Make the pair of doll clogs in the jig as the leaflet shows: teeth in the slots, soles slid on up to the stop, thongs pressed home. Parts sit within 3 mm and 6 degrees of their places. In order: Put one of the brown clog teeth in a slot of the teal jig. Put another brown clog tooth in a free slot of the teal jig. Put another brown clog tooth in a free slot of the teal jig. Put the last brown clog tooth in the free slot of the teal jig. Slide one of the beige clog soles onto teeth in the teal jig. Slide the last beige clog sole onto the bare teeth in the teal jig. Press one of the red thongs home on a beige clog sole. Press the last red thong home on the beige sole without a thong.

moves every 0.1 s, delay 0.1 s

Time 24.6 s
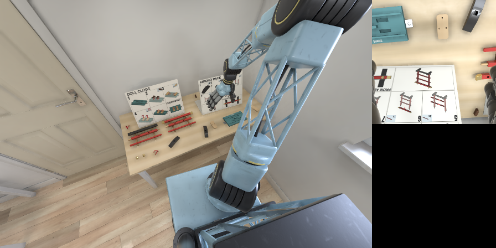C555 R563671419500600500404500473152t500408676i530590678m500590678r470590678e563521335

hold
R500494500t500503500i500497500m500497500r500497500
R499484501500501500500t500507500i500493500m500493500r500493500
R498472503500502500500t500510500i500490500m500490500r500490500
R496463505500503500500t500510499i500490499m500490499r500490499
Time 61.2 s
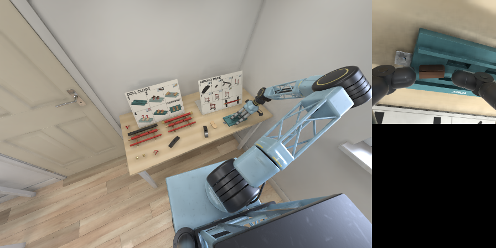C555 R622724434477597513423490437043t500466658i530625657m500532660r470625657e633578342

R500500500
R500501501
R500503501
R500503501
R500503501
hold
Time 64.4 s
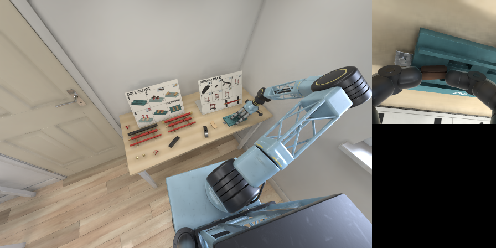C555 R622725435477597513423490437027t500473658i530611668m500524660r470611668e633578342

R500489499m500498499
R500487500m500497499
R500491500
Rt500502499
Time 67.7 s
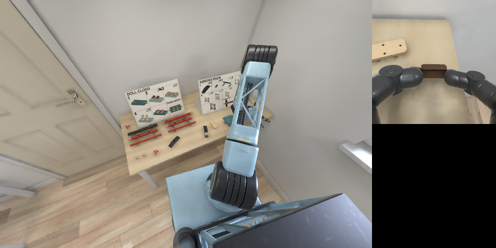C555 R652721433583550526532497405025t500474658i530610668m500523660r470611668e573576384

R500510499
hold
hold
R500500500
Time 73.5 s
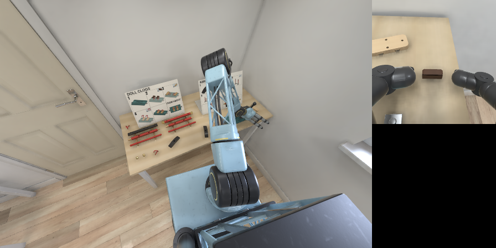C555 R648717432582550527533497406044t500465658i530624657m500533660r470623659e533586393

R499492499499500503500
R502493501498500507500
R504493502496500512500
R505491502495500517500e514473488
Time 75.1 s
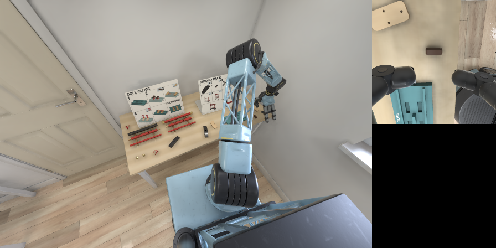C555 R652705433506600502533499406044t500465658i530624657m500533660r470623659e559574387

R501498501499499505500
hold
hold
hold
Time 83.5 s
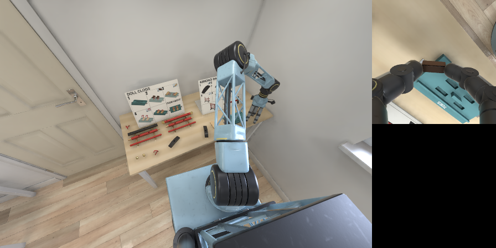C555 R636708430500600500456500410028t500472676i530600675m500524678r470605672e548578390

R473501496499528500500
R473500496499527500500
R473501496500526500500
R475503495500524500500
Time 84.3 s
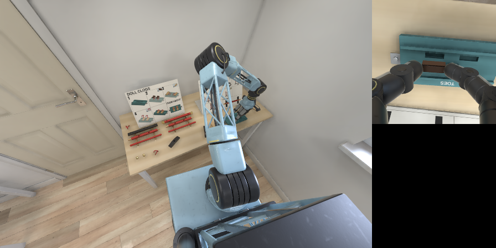C555 R616712427500600500410500457028t500472676i530600675m500524678r470605672e527580390

R499513499
R500507500
hold
hold
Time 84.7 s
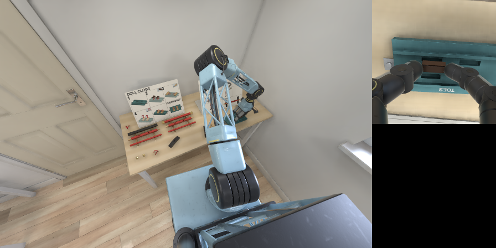C555 R616716427500600500409500458028t500472676i530600675m500524678r470605672e527583391

hold
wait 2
R500503501501501498500
R500506502502501497500
R500508502
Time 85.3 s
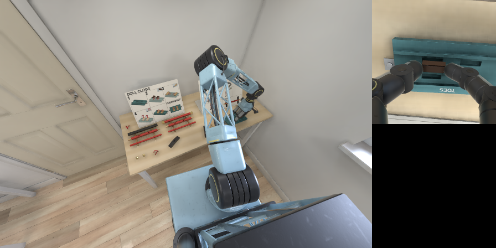C555 R616717427501600500409501458028t500472676i530600675m500524678r470605672e526583392

R501507500
R501504500500500499500
hold
hold
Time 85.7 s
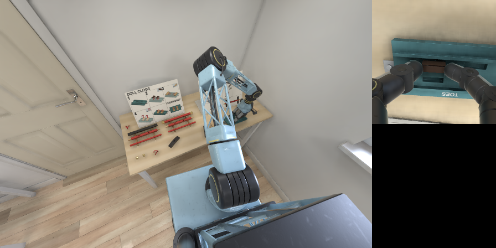C555 R616720428503600501409503458028t500472676i530600675m500524678r470605672e526585392

hold
hold
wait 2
R499502500499500500500
R499503500
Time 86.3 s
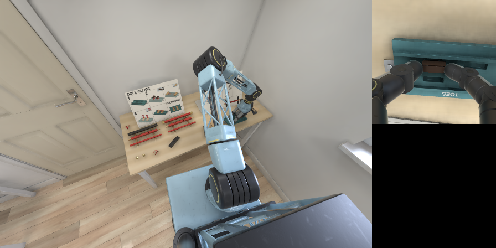C555 R616720428503600501409504458028t500472676i530600675m500524678r470605672e525585392

hold
hold
R500500500
R500501501
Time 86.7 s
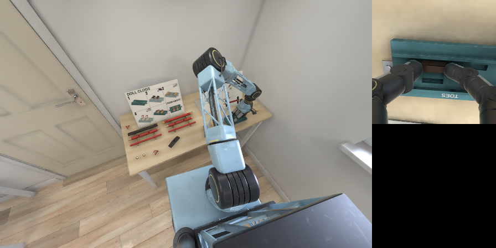C555 R616720428503600500409503458028t500472676i530600675m500524678r470605672e525586392

hold
hold
hold
Rt500502499m500498499r500503498
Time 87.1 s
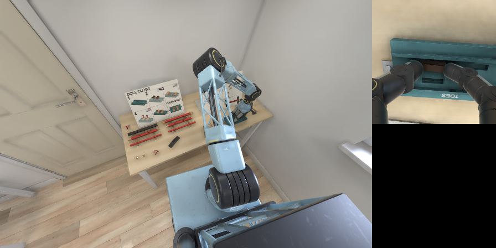C555 R616721428503600501409503458025t500474675i530600675m500522677r470605672e525586392

Rt500499500m500502500r500501500
Rt500498501
Rt500497501m500502501
Rt500497500m500502500r500499500
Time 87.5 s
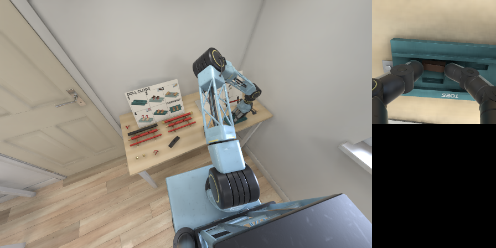C555 R616721428503600501409503458029t500473676i530600675m500525677r470605672e525586392

Rt500497500i500502499m500502500r500500501
Rt500495500m500505500r500498501
Rt500496500i500511493r500507496
Ri500512493r500509494
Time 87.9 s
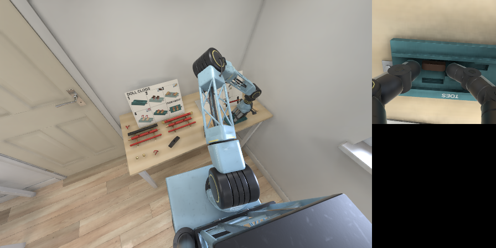C555 R616721428503600500409503458036t500469676i530601674m500528678r470604673e525586392

Ri500515490r500514490
Ri500513491r500511491
R501500500i500509492m500501500r500511491
Ri500507494r500509493
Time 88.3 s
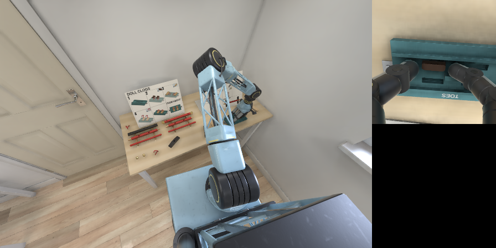C555 R616721428503600500409503458040t500467676i530619662m500530678r470616665e525586392

R501499501i500505496r500509492
R500496501r500505496
R500493500r500503497
R500488499
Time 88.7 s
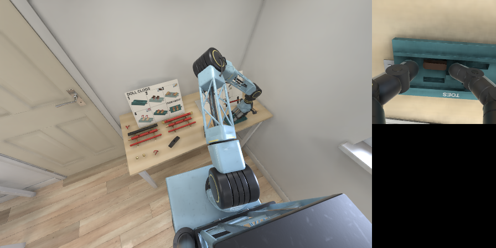C555 R616720428503600500409503458041t500467676i530624658m500531678r470624658e525586392

R500482498
R498474494
R495466488
R493462482
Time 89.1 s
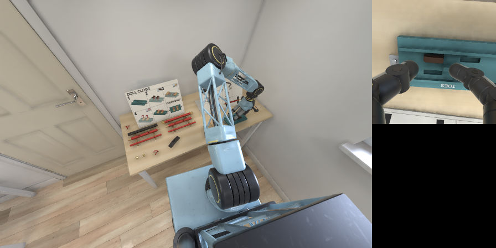C555 R616711426503600501409503458041t500467676i530625657m500531678r470624657e524581390

R492464477
R493469476
R493475477
R494482481
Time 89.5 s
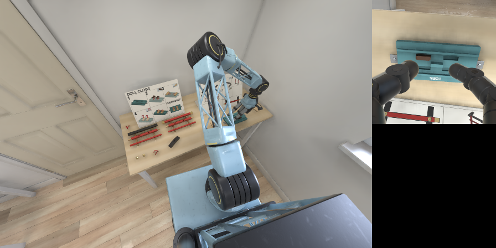C555 R613697417504600501409504458041t500467676i530625657m500531678r470624657e519568383

R497487486
R499492491
hold
hold
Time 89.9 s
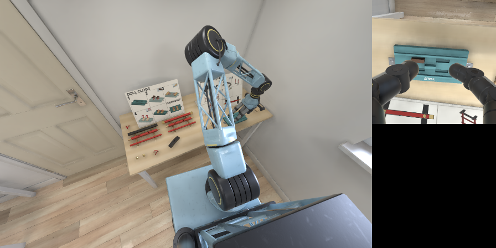C555 R611692412503600501409503458041t500467676i530625657m500531678r470624657e516562379

hold
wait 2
Rt500497501i500498501m500503501r500499501
Rt500484505i500491508m500517505r500491508
Rt500461506i500479515m500535505r500479515
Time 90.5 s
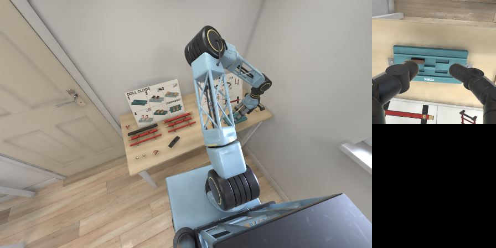C555 R611692412503600501409503458042t500466676i530624658m500532678r470624657e516562379

Rt500447500i500473517m500550500r500471518
Rt500456495i500475513m500537496r500475513
Ri500488505m500524495
Ri500496500
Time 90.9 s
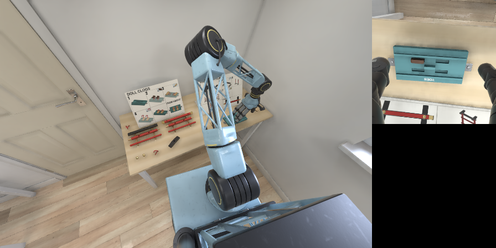C555 R612692412503600501409503458145t500414679i530592679m500583681r470594676e516562379

Ri500500499r500498501
Rm500502499
hold
R500501500500499500500
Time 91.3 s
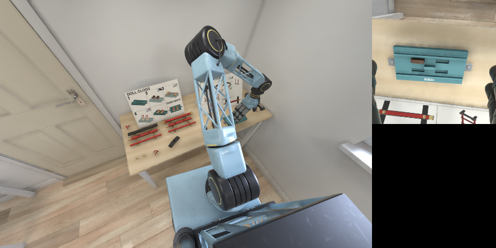C555 R612692412503600501409503458152t500408676i530591678m500590679r470591678e516562379

R501502502501499500500
R503504503503499499500e507496499
R505505505504499499500e508495498
R506506505505499498500e508496499
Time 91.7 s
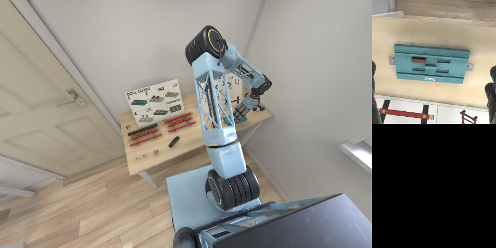C555 R612693413504600502410504457152t500407676i530591678m500591678r470591678e517562379

R508507507505499497500e508497499
R509508507506499496500e510496499
R511509507507499496500e512495499
R512509507507499495500e513494499
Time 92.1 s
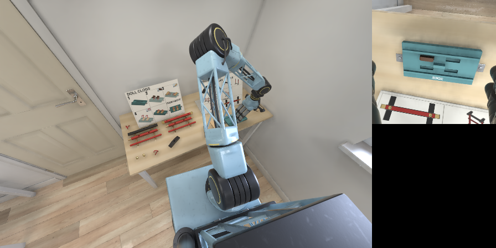C555 R616696416507599509411511456152t500407676i530591678m500591678r470591678e521560379

R515509506507499494500e514495498
R516510504507500493500e515494497
R518509501506500492500e516493497
R519508499505501491500e516492497
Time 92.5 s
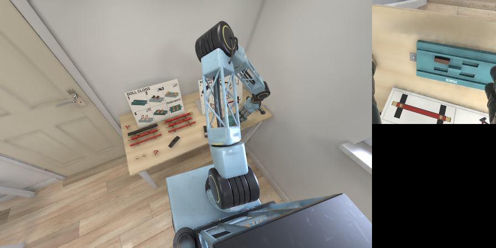C555 R621700418515597519412522457152t500407676i530591678m500591678r470591678e527558378

R519507496504502491500e517492496
R517506494504503491500e519489493
R514501494504502491500e521484489
R508495497503501493500e521480485
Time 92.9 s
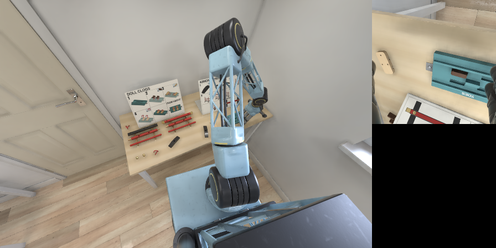C555 R630703417528593525415536461152t500407676i530591678m500591678r470590678e534555377

R502491499503501494500e520477482
R497489501503503496500e519476479
R492488503503504497500e517476478
R487486505502504498500e515477477
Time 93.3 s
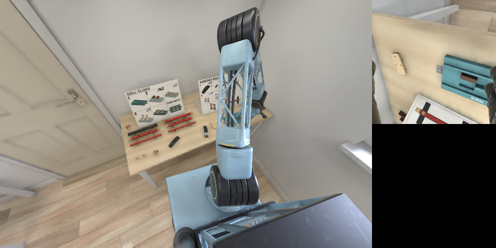C555 R631700417536589528418545465152t500407676i530591678m500591678r470590678e543546369

R483486502500504499500e514477476
R481486499499504500500e514477475
R479485497498504501500e514478474
R476485495497504503500e514478473
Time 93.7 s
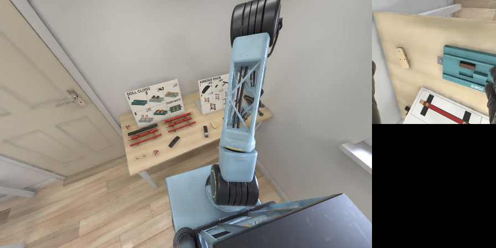C555 R625694418540588527417547470152t500407676i530591678m500591678r470590678e548537360

R471484493496503504500e514478471
R469483491496503505500e512479471
R467484490495502506500e511481472
R465484489494501507500e509483472
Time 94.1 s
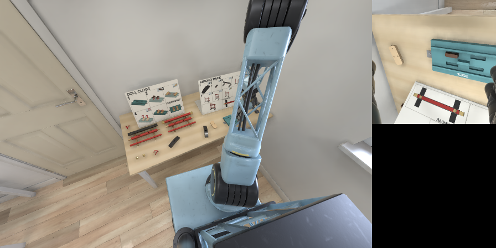C555 R614688415537590521413542473152t500407676i530591678m500591678r470590678e551528349

R464483488494500507500e508484473
R463483488494499508500e507485474
R462483488494499508500e505486475
R462484488494498509500e504488476
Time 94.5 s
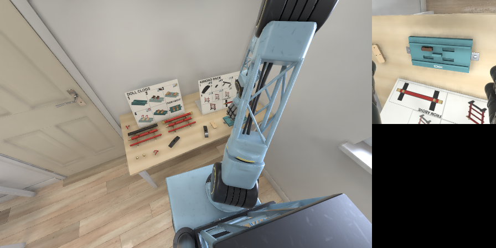C555 R599681410529595513410531470152t500407676i530591678m500591678r470590678e553521338

R462483488494497509500e503489478
R464483488495497509500e502490479
R466484489495497508500
R469486489496497508500
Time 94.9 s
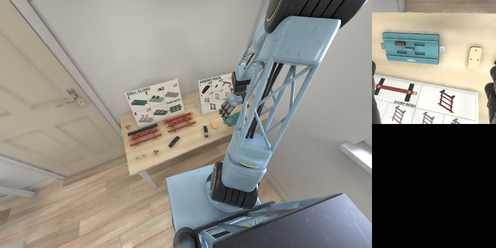C555 R582674404517598507408518465152t500407676i530591678m500591678r470590678e553516328

R471487491496497508500
R475488491497497507500
R478489493498497506500
R482491493498498505500
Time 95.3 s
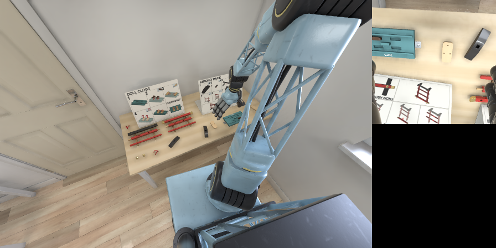C555 R569668400507600502409507460152t500407676i530591678m500591678r470590678e553513321

R485493495498498504500
R489495497498498503500
R493497497499499502500
hold
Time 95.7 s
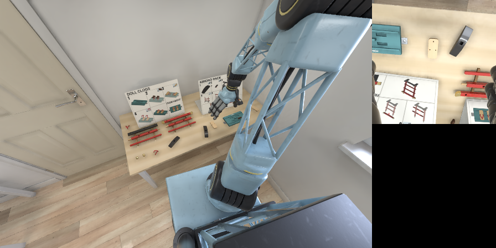C555 R562665398501600500410501456152t500407676i530591678m500591678r470590678e553512318

hold
R500500500
hold
Ri500499500r500499500
R498498505t500504500i500496500m500496500r500496500
